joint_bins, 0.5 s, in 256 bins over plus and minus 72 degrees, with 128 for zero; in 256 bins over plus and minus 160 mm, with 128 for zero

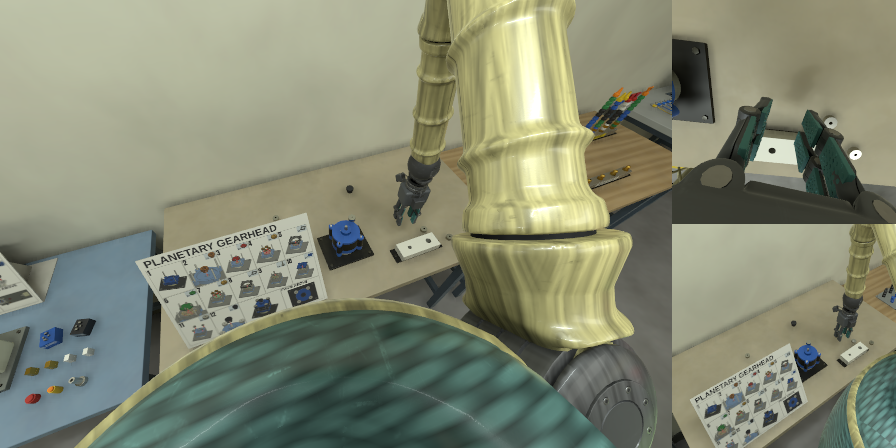R joints 130 11 -23 122 -126 13 114, 538 -452 101, -1 1 -100, -19 -98 -1, 40. Torso joints 802. Base. Head -21 53. Camera 119 -28 792, 55 -22 -80, -37 -93 0

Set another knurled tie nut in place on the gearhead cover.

124 146 123 120 118 124 110 92 128 128 128 128 128 128
